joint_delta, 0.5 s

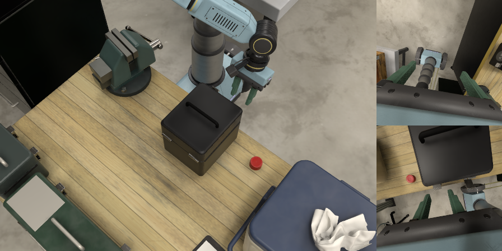R joints -37 136 22 97 -69 72 -62, 449 -425 175, 0 -26 -97, -100 0 0, 42. L joints 121 2 -87 84 -59 97 -96, 351 -68 317, 0 0 -100, 0 -100 0, 110. Torso joints 330. Camera 740 -990 1123, -32 36 -88, 76 65 -1

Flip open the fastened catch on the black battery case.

R491493499495500492493503
